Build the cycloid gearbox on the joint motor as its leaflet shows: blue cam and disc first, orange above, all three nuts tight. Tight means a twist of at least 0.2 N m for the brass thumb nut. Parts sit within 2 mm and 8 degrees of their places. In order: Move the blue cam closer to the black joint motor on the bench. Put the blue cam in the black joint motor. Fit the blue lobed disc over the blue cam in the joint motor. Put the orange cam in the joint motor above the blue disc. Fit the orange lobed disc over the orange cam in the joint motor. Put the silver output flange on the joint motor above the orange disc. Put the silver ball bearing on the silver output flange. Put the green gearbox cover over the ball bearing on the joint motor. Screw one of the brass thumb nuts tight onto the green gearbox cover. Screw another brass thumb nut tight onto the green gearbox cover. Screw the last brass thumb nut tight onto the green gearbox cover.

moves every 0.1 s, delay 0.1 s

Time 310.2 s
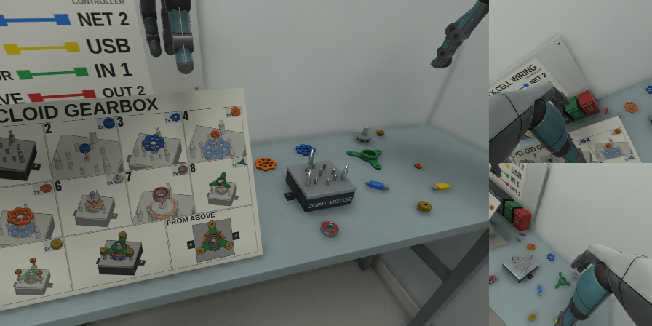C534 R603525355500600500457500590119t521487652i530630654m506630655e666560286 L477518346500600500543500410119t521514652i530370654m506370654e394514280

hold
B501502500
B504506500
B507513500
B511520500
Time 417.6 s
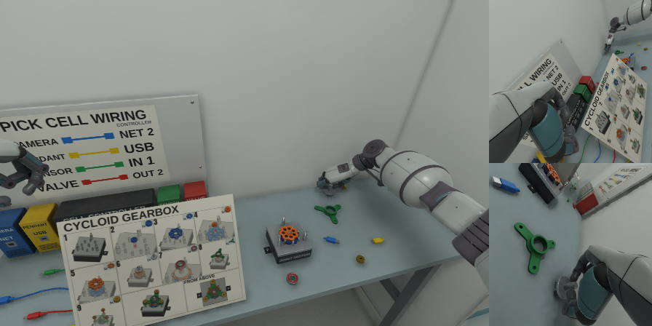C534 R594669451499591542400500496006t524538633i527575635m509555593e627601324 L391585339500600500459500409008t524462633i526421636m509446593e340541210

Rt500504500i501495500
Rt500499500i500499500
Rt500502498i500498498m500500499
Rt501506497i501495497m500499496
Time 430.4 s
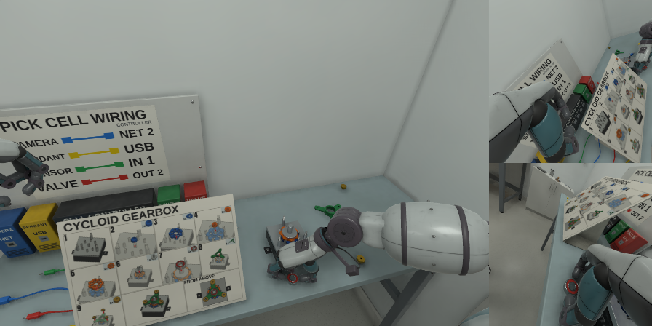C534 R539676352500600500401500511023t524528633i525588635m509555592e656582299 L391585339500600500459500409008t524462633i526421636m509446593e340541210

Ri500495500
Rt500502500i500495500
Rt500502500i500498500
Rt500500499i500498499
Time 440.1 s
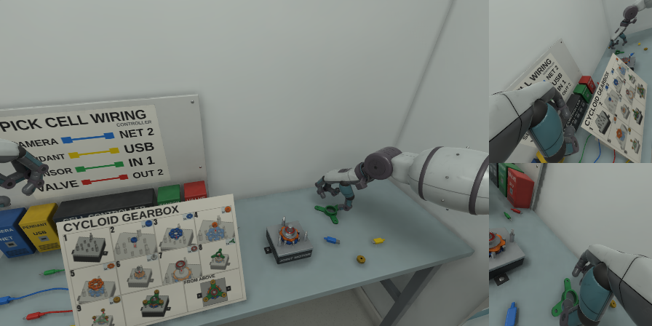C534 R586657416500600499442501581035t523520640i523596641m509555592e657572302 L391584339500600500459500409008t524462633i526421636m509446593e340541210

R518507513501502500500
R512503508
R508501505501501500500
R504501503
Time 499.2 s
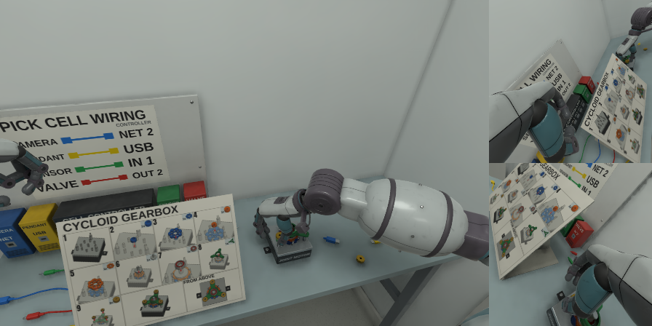C534 R523650371500600500422500563033t522531653i533584655m509584654e647597305 L391584339500600500459500409008t524462633i526421636m509446593e340541211

Rt499500500
hold
hold
hold
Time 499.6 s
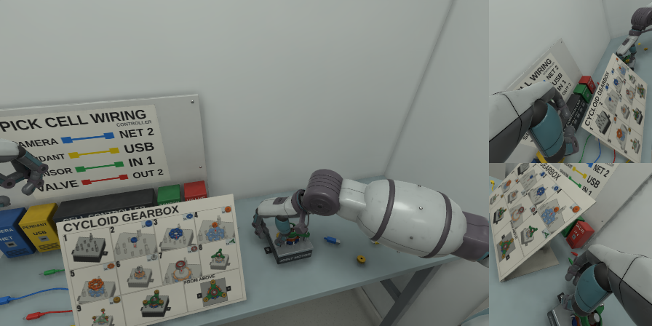C534 R523650371500600500422500563032t522532653i533584655m509584654e647597304 L391584339500600500459500409008t524462633i526421636m509446593e340541210

hold
R500500500
hold
hold
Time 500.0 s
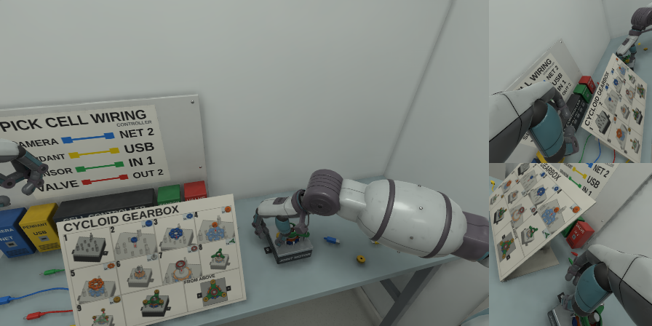C534 R523650371500600500422500563032t522532653i533584655m509584654e647597304 L391584339500600500459500409008t524462633i526421636m509446593e340541210

hold
R515500488
R528500479
R529499492
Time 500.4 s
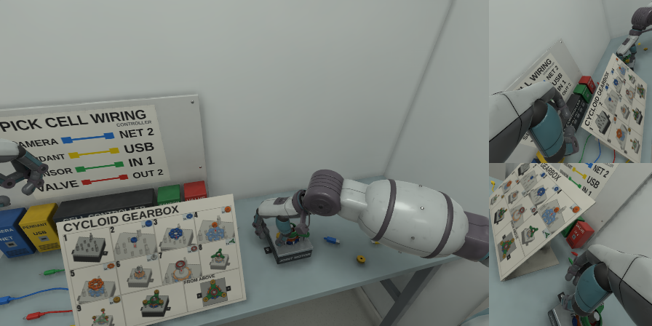C534 R527650368500600500422500563032t522532653i533584655m509585654e653588301 L391584339500600500459500409008t524462633i526421636m509446593e340541210

R522498513
R521500523m499490498
R518500523m499487497
R502501524i499495499m499490497
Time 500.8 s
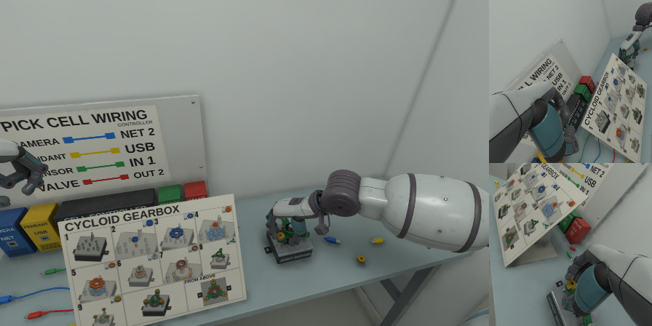C534 R535649372499600500422499562037t522532653i535592656m509587655e656579301 L391585339500600500459500409008t524462633i526421636m509446593e340541210

R483502523i498489498m500498499
R476502507m500501500
R478500489i500499500
R480500478m500502501
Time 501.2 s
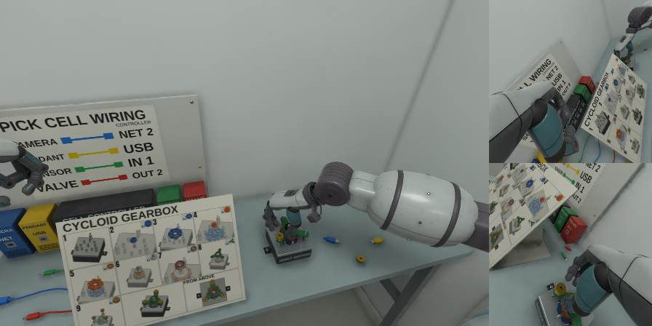C534 R530650377500600500422500563031t520531653i533582654m509583654e649592304 L391584339500600500459500409008t524462633i526421636m509446593e340541210

R480500475i500502501
R497499474t506507499i500501500
R518499477
R526499494t500501500
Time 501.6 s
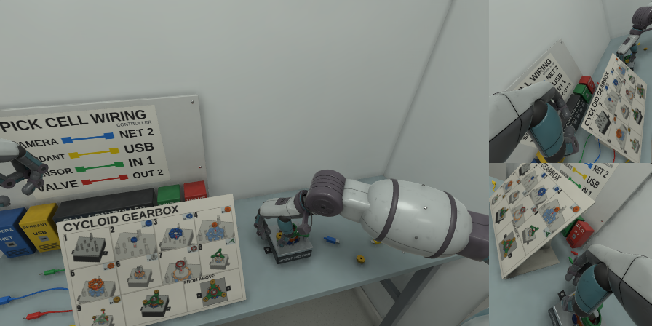C534 R527650367500600500422500563032t522532653i534584655m509584655e653588301 L391584339500600500459500409008t524462633i526421636m509446593e340541210

R521500513
R520501523
R519501524m498489497
R502501525m499491497
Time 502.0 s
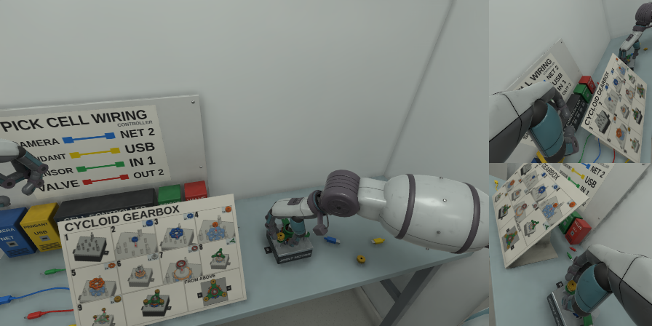C534 R535649371499600500422500562036t522532653i535590655m509588655e656580301 L391584339500600500459500409008t524462633i526421636m509446593e340541210

R483502525i498492499m500497499
R475502508m500501500
R479501491i500499500m500502501
R480500478t501500500m500502501
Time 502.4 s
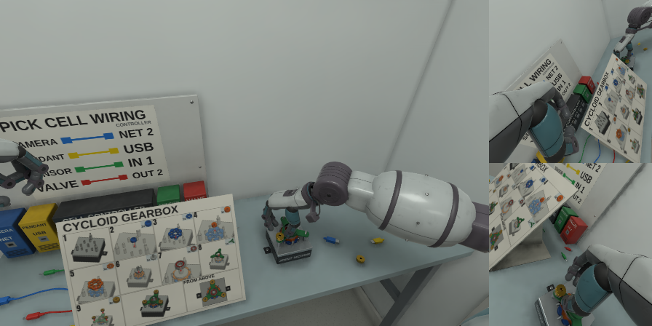C534 R529650377500600500422500563032t518530653i533584654m509583654e648593304 L391584339500600500459500409008t524462633i526421636m509446593e340541210

R481500474t506503500
R497499473t509509500
R519500478t505508499
R528501495t501502500
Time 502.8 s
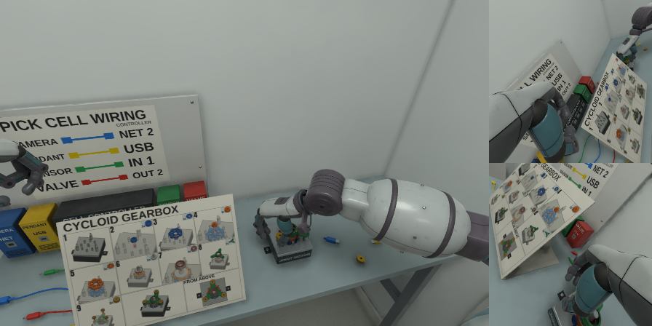C534 R527650368500600500422500563032t522532653i534584654m509584655e652589302 L391584339500600500459500409008t524462633i526421636m509446593e340541210

R524500513t499499500
R522500522m499494498
R519499522m499490497
R502498524m500492498
